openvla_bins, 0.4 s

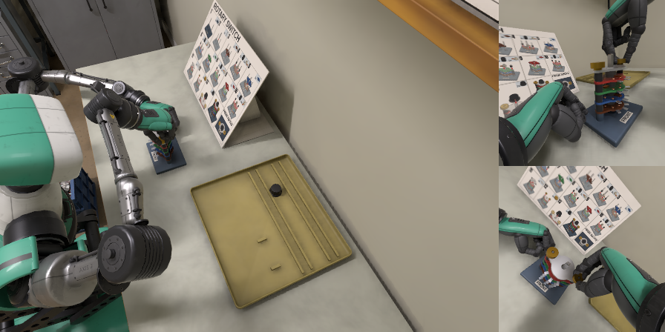R -246 -77 875, -2 58 82, 79 -49 36, 5, tips 11 35 125, 27 56 127, 6 55 126, -10 40 64, -21 39 57. L -259 -99 1021, 37 91 19, -88 28 39, 0, tips 21 -44 80, 17 -48 125, 6 -43 74, -10 -40 67, -22 -39 60. Base. Camera 806, 2 -58 -82

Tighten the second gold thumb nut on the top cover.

128 128 128 129 141 145 0 128 128 128 128 128 128 128 128 128 128 128 125 127 128 126 128 128 128 128 128 128 0 128 128 128 128 128 128 128 128 128 128 128 128 128 128 128 128 128 128
